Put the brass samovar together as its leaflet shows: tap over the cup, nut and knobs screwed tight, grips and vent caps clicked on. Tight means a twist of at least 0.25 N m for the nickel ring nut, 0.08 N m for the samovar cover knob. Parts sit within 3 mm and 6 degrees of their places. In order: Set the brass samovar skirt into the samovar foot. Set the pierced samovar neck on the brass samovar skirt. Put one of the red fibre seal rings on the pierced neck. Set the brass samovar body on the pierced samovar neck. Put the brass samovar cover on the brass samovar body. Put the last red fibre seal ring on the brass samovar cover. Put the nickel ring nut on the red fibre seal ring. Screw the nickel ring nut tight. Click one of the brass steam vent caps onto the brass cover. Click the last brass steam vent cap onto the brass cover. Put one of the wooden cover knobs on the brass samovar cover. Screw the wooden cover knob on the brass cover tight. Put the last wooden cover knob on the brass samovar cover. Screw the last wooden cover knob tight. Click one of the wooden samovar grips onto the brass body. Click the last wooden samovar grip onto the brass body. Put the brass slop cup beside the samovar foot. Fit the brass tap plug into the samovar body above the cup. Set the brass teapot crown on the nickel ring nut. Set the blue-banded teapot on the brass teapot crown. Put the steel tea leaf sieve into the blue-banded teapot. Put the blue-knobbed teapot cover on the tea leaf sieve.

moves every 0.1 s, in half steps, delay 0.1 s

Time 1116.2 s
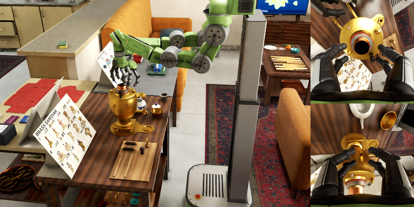C529 R457715699508595469599489491030t518477647i518523647m482523647r482477646e535650721 L447692667500600500575499433074t518545646i518455647m482455647r482545647e524648643

R500486500
hold
hold
R500482498501500506500 L508502499
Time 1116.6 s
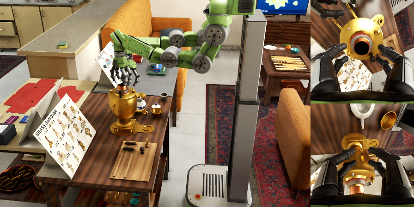C529 R457714699508595469599488491030t518477647i518523647m482523647r482477646e535649721 L447693667500600500575499433074t518545646i518455647m482455647r482545647e524649643

R501496496 L508514499502502500500
R507518491e460512501 L508526501e463496506
R508530488 L508536501
R508532488 L508538499
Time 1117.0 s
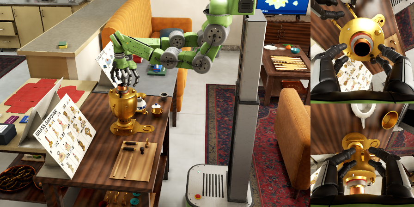C529 R456716698506595469599490491030t518477647i518523647m482523647r482477646e535653720 L447696667501600500574500433074t518545646i518455647m482455647r482545647e524650643

R509528490 L508538499
R509522494t500503500i500497500m500497500r500502500 L508536501500500502500
R510512496t500505500i500495500m500495500r500505500 L510530498
Rt500505500i500495500m500495500 L510520498t500497500i500502500m500502500r500497500
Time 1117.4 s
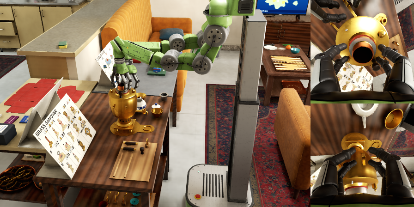C529 R456722696506595469599490491027t518479647i518521647m482522647r482478646e535655719 L446704667500600500574500433074t518545646i518455647m482455647r482545647e525655643

R510500500t500505500i500495500m500495500r500505500 L510510498t500491500i500508500m500508500r500492500
Rt500505500i500495500m500495500r500505500 Lt500488500i500512500m500512500r500488500
Rt500505500i500495500m500495500r500505500 Lt500489500i500512500m500512500r500488500
Rt500505500i500495500m500495500r500505500 Lt500498499i500503499m500503499r500497499
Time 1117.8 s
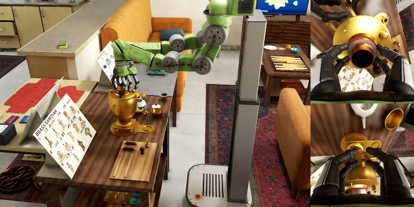C529 R457722696506595469599490491014t518485647i518515647m482516647r482484647e536656719 L447706667500600500574500433062t518539647i518461647m482461647r482538647e525655642

R506498501t500505500i500495500m500495500r500505500 Lt500493498i500510498m500510498r500491498
Rt500505500i500495500m500495500r500505500 Lt500487497i500518496m500517496r500483496
Rt500505500i500494500m500500499r500505500 Lm500517497r500482497
Rt500505500i500494500m500500499r500505500
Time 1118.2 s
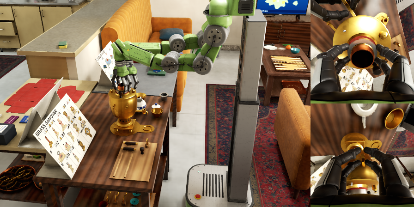C529 R457722696506595469599490491002t518492647i518510647m482513647r482490647e536656719 L447706667500600500574500433060t518538646i518462646m482463646r482538646e525655642

Rr500505500
Rt500502499i500496498m500495499r500503499
Rt500505497i500491495m500489496r500508496
Rt500510494i500485491m500483493r500514492 L508500501500496500500
Rt500512493i500482490m500480491r500517490 L508500501500478500500
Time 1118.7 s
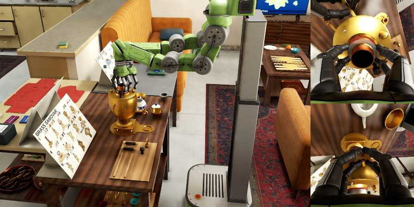C529 R457722696506595469599490491000t518494646i518506646m482513647r482493647e535656719 L447706667500600500574500433060t518538646i518462646m482463646r482537646e525655643

Rr500517491 L508500501500456500500
R506498501498500502500 L508500501502432500500
Rt500511495 L508500501500414500500
L508500501500404500500
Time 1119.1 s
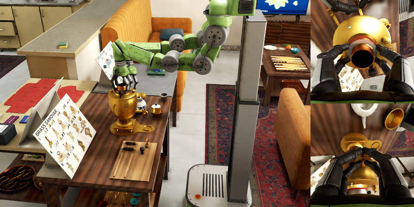C529 R456722696506595469599491491000t518495646i518506646m482512646r482493646e536656719 L447706667500600500594500466060t518538646i518463646m482463646r482538646e525653642

L508500501500404500500
R510498500500502502500 L508500501500412500500
R512498500500504500500 L506500501500424500500
R514500498500506500500 L506500501500454502500
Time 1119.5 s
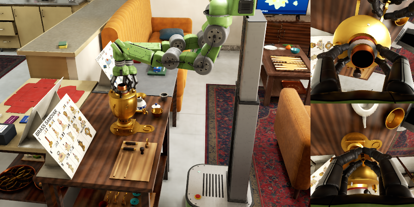C529 R457722696505595469599491490000t518495646i518506646m482511646r482493646e536656719 L447706667501600500595499532060t518538646i518463646m482463646r482538646e525649642

R514500498500506500500
R514500498500506500500
R514500498500506500500 L506500501
R514500498500506500500
